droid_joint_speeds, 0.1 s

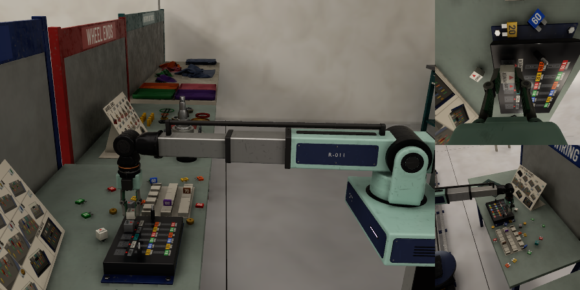R joints 8 88 148 183 0 -88 82, 832 -111 940, 0 0 -100, -100 0 0, 27. Torso joints 710. Base. Camera 556 1092 1578, 0 -95 -32, -100 -1 2

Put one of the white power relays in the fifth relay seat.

[0.00, -0.04, 0.001, 0.001, 0.00, 0.04, 0.00, 0.85, -0.001, 0.000, 0.000, 0.00]
